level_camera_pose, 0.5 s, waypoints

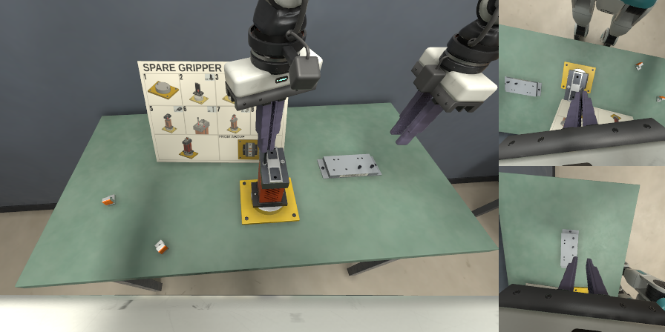R 351 347 338, 0 100 0, 0 0 -100, 22. L 33 307 275, 0 100 0, -92 0 -39, 4. Base. Head 0 54. Camera 1358, 0 81 58, 100 0 0
R588587335500600500500500400022 L508577319500600500408500461004 B500500500 E500500

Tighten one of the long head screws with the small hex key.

L509577319500600500422500563000 E500499
